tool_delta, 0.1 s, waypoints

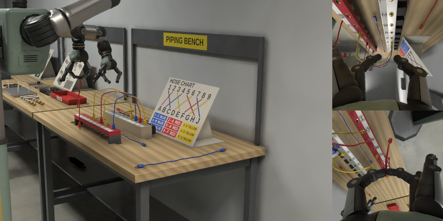R -426 326 2275, -1 100 0, -98 -1 -22, 0, tips 0 -11 129, 23 89 140, 0 5 131, -23 78 145. L -290 371 2518, 27 76 -59, 91 0 42, 28, tips 0 23 145, 23 -102 129, 0 -22 147, -23 -102 129. Base. Camera 608, 0 21 98, 100 0 0

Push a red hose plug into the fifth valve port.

R494502498500500502500t500504498i500501500m500493496r500500500 L499500500500500500499t500500500i500500500m500500500r500500501 B500500500
